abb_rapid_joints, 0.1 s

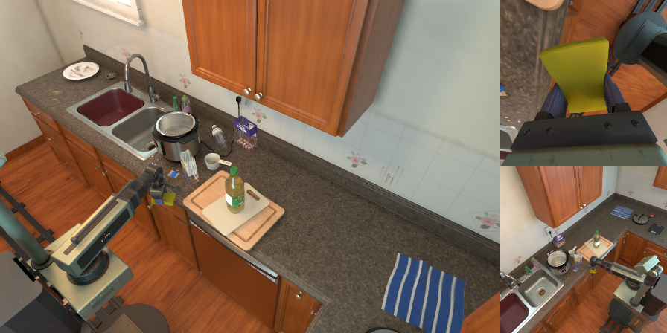R joints -11 32 28 0 -90 68, 501 92 973, 0 0 -100, -84 -54 0, 58. Torso joints 686. Base. Camera -69 -903 2273, 56 42 -71, 61 -79 0
MoveAbsJ [-11.5,31.7,28.3,0.1,-89.9,68.5], vmax, fine, tool0;
g_MoveTo 57.9;
Set_torso [686.1];
Set_base [0.0,0.0,0.0];

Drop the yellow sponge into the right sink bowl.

MoveAbsJ [-11.4,31.8,28.5,0.1,-89.9,68.4], vmax, fine, tool0;
g_MoveTo 56.7;
Set_base [1.1,63.4,2.0];
